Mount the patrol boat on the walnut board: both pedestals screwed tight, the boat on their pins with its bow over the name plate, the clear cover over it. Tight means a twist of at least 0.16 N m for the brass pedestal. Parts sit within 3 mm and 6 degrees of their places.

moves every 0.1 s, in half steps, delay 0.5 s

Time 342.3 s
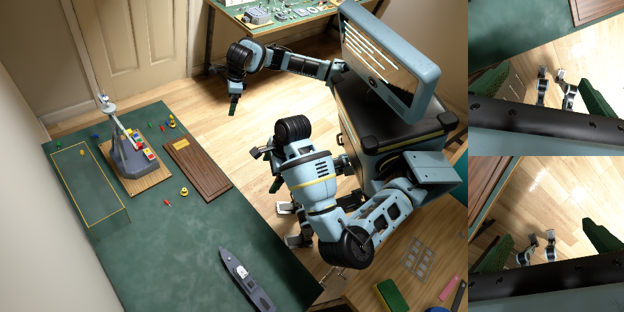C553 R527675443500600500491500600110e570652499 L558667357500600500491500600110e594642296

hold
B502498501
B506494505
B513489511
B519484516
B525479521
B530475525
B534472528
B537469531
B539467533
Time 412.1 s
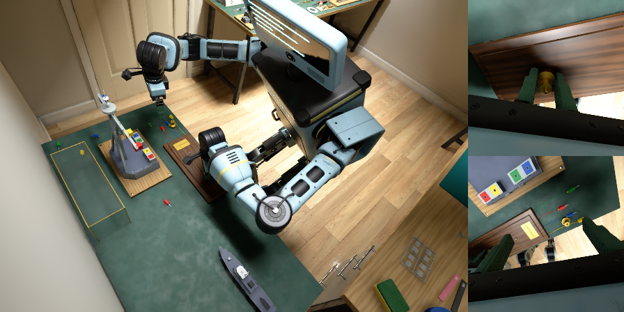C553 R458675426500600500459500591110e480652493 L511716383500600500475500597026e558663322

L500498500500522500500
L500498500500522500500
L500498500500524500500
L500498500500524500500
L500498500500522500500
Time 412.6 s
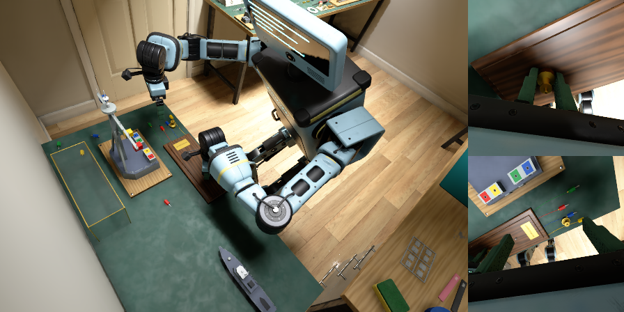C553 R458675426500600500459500591110e480652493 L511716383500600500497500600026e557662322

L500498500500522500500
L500498500500522500500
L500498500500522500500
L500498500500522500500
L500498500500520500500
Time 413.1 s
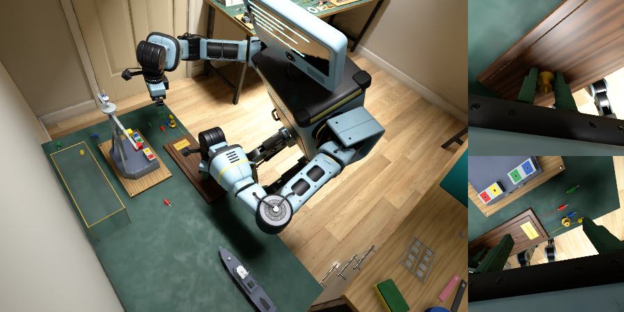C553 R458675426500600500459500591110e480652493 L511716383500600500519500598026e557661322

L500498500500514500500
hold
hold
hold
hold
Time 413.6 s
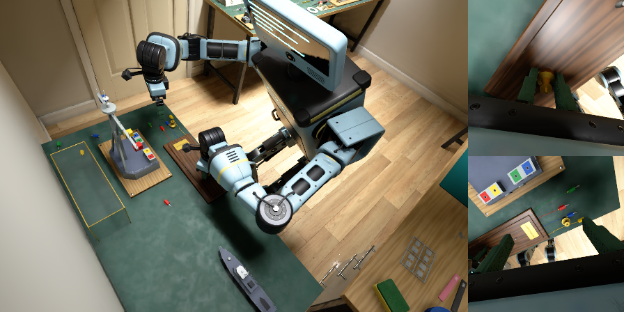C553 R458675426500600500459500591110e480652493 L511716383500600500537500593026e557661321

hold
L500496500
hold
hold
L500496500500500500515
L500496500500500500512
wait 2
L500502500500478500500
L502502500500442500500
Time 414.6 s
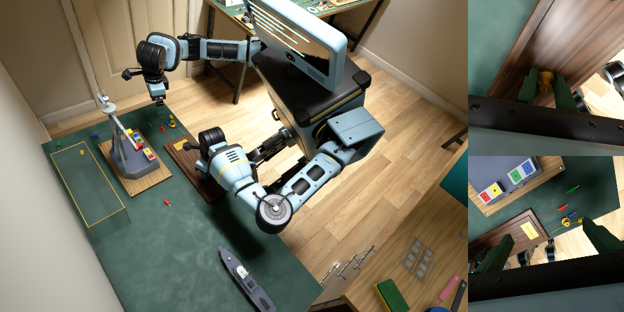C553 R458675426500600500459500591110e480652493 L511715383500600500545500589027e557660321

L502502500500418500500
L500500500500410500500
L500500500500408500500
L500500500500408500500
L500500500500408500500
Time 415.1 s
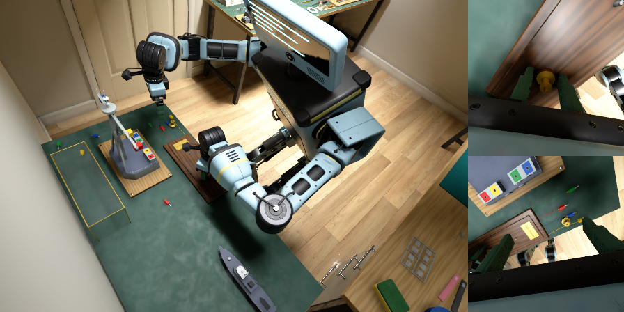C553 R458675426500600500459500591110e480652493 L511715383500600500533500594038e557660321

L500500500500410500500e502506500
L500500500500408500500
L500500500500410500500
L500500500500408500500
L500500500500408500500
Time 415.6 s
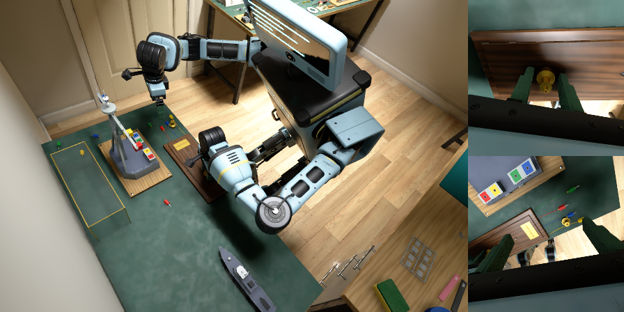C553 R458675426500600500459500591110e480652493 L511715383500600500450500587038e558664322

L500500500500430500500
L500502500500468500500
L500500500
hold
L500500500500500500462
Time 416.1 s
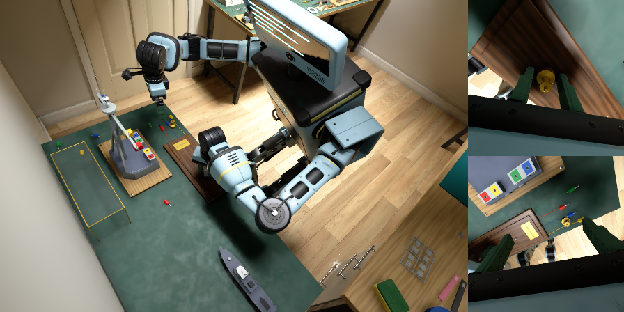C553 R458675426500600500459500591110e480652493 L511715383500600500401500517038e558667323

hold
L500500500
hold
hold
hold
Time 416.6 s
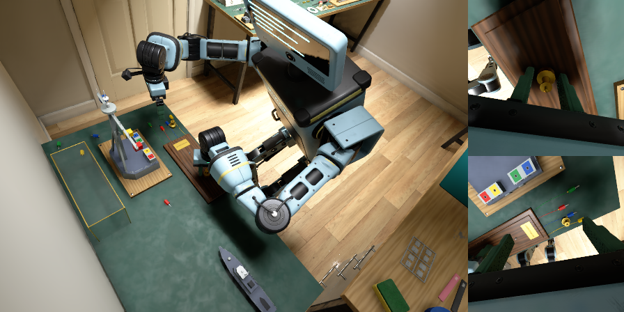C553 R458675426500600500459500591110e480652493 L511715383500600500400500494036e559669323

hold
hold
L500502500
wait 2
L500502500500508500500
L500502500500516500500
L500502500500518500500
L500502500500518500500
L500502500500518500500
L500502500500518500500
L500502500500518500500
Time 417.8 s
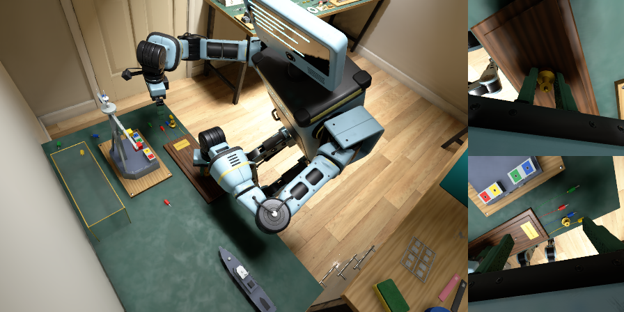C553 R458675426500600500459500591110e480652493 L511715383500600500400500498027e559669323

L500502500500518500500
L500502500500518500500
L500502500500520500500
L500502500500520500500
L500502500500518500500
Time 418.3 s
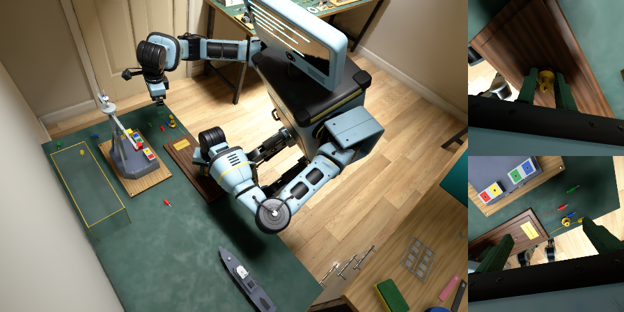C553 R458675426500600500459500591110e480652493 L511715383500600500401500513027e558668323

L500500500500500500500
L500500500500492500500
hold
hold
hold
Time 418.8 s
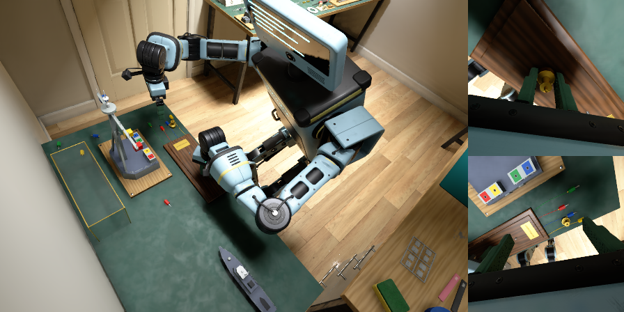C553 R458675426500600500459500591110e480652493 L511715383500600500405500532027e558667323

L500500500500502500500
L500500500500506500500
L500500500500510500500
L500500500500512500500
L500500500500510500500
L500500500500510500500
hold
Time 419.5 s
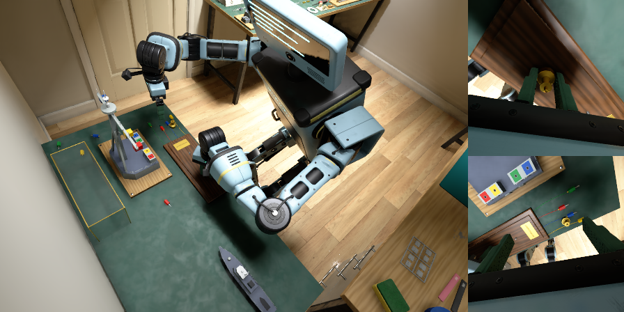C553 R458675426500600500459500591110e480652493 L511715383500600500405500531027e558667323

hold
L500500500500504500500
L500500500500508500500
L500500500500508500500
L500500500500508500500
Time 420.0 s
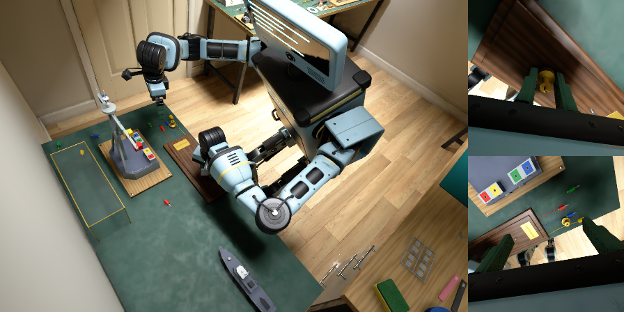C553 R458675426500600500459500591110e480652493 L511715383500600500408500539027e558667323

hold
hold
L500500500500502500523
hold
hold
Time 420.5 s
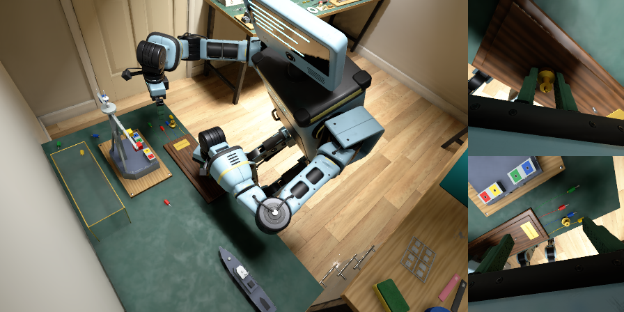C553 R458675426500600500459500591110e480652493 L511715383500600500409500542027e558667323

hold
L500498500500500500505
L500492500
L500484500
L500474500
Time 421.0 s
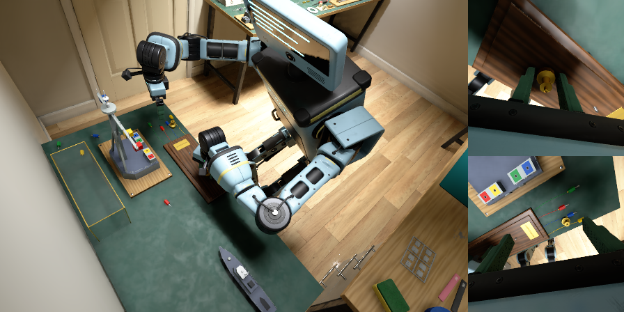C553 R458675426500600500459500591110e480652493 L511715383500600500410500544043e558666322

L500464500
L500458500
L500460500
L502476500
hold
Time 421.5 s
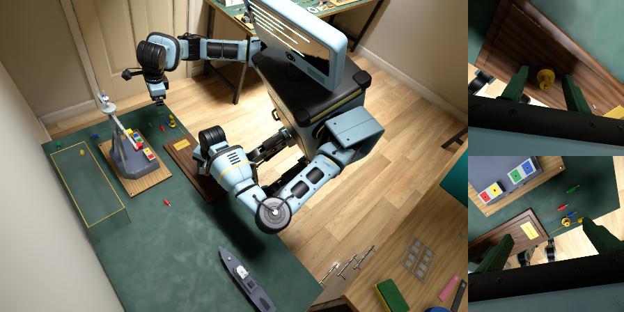C553 R458675426500600500459500591110e480652493 L511713383500600500410500544055e558666322

L500500500
hold
R500500500500500500495 L500498498500500500503
R502502502 L501490494
R503506507500502500494e500494512 L504482489
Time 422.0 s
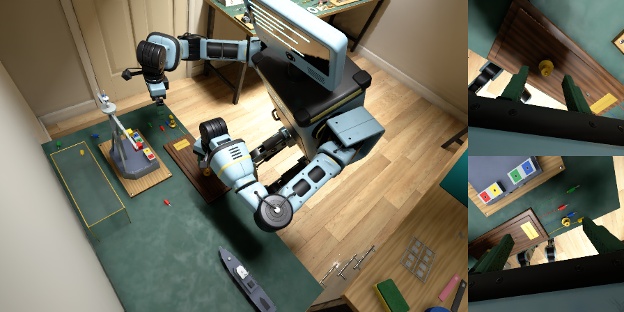C553 R458675426500600500459500591110e480652493 L511704383500600500410500544055e557661322

R506510511500506500500e500492520 L508470479e510470481
R508512514500506500495e500496524 L509462471e515454474
R509516516500506500500e501500525 L513460464500498500500e522460471
R509516518500508500494e503500529 L514464458500494500504
R511518518500508500500e503498529 L517472452500486500500
R511518518500508500494e503500527 L520482447500480498500
